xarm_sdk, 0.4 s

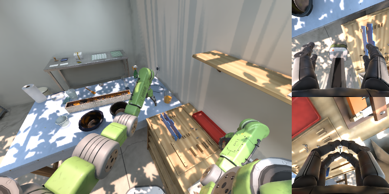R 319 -528 174, -1 -1 -100, -99 14 1, 0, tips 19 -7 145, 18 8 145, -18 7 145, -18 -8 145. L 635 -38 293, 0 0 -100, 0 -100 0, 126, tips 18 74 147, 18 -74 147, -18 -74 147, -18 74 147. Base. Camera 117 -7 849, 73 -4 -69, -6 -100 0
right.set_servo_cartesian([318.9, -528.3, 173.5, 179.7, -0.6, -97.8])
right.set_gripper_position(0)
right.move_thumb(18.7, -6.6, 145.0)
right.move_index(18.4, 8.0, 145.1)
right.move_middle(-18.4, 6.7, 144.7)
right.move_ring(-18.4, -7.7, 145.2)
left.set_servo_cartesian([635.2, -37.7, 293.2, -179.9, 0.1, 0.0])
left.set_gripper_position(850)
left.move_thumb(18.4, 74.0, 146.6)
left.move_index(18.4, -74.1, 146.5)
left.move_middle(-18.4, -74.1, 146.5)
left.move_ring(-18.4, 74.1, 146.5)
base.move(0.0, 0.0, 0.0)

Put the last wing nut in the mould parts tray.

right.set_servo_cartesian([388.2, -479.8, 158.8, 179.7, -0.2, -89.5])
right.move_thumb(18.6, -0.8, 142.3)
right.move_index(18.4, -0.7, 141.1)
right.move_middle(-18.4, -1.9, 140.8)
right.move_ring(-18.4, 1.4, 141.3)
left.set_servo_cartesian([635.0, -37.8, 293.3, -180.0, 0.1, 0.0])
